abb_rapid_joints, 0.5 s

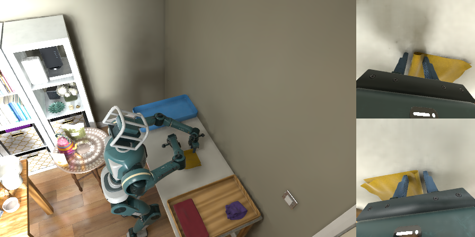R joints 82 -14 -111 67 -104 71 -90, 445 127 775, 22 -5 -97, 5 100 -4, 39. L joints 75 15 -90 52 -96 77 34, 581 119 774, -3 -5 -100, -5 -100 5, 39. Torso joints 356. Base. Camera -37 -936 2451, 27 62 -73, 93 -36 4
T_ROB_R: MoveAbsJ [82.2,-13.7,-111.3,67.5,-103.7,71.2,-89.9], vmax, fine, tool0;
T_ROB_R: g_MoveTo 39.3;
T_ROB_L: MoveAbsJ [74.6,15.4,-90.4,51.9,-95.8,76.8,33.9], vmax, fine, tool0;
T_ROB_L: g_MoveTo 38.7;
Set_torso [355.9];
Set_base [0.0,0.0,0.0];

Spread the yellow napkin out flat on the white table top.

T_ROB_R: MoveAbsJ [82.4,-13.1,-111.8,68.5,-103.8,71.6,-89.5], vmax, fine, tool0;
T_ROB_R: g_MoveTo 23.9;
T_ROB_L: MoveAbsJ [74.1,14.3,-90.1,50.4,-95.4,76.7,33.6], vmax, fine, tool0;
T_ROB_L: g_MoveTo 24.2;
